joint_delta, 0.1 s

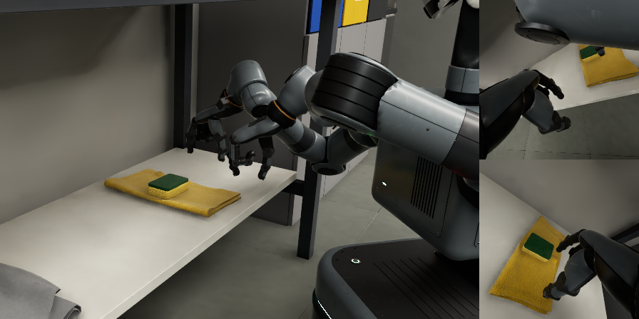R joints -8 50 20 140 27 -115 63, 399 -455 135, 0 0 -100, 59 -81 0, 51, tips 17 1 124, 28 92 125, 6 44 75, -13 40 67. L joints 114 17 -83 114 69 -76 104, 357 -246 157, -1 0 -100, -91 40 1, 24, tips 17 -18 124, 26 -74 125, 6 -44 75, -13 -40 67. Torso joints 9. Camera 706 784 568, -29 -90 -33, -96 28 5

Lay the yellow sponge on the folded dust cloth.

R464533524531548501539501t500500500i500500500m500500500r500500500 L500500500500500500500500t500500500i500500500m500501500r500500500
